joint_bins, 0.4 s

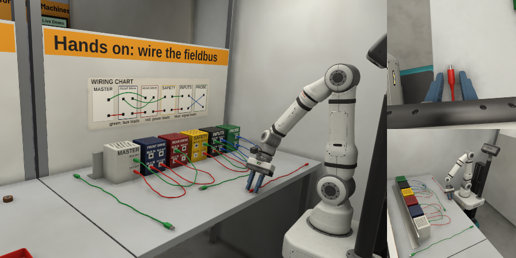R joints 5 0 144 43 43 -123, 357 79 15, 6 46 -88, 99 -10 1, 28. Torso joints 382. Base. Camera -143 1169 510, 59 -78 -21, -79 -61 6

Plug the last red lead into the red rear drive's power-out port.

128 128 128 128 128 128 0 128 128 128 128
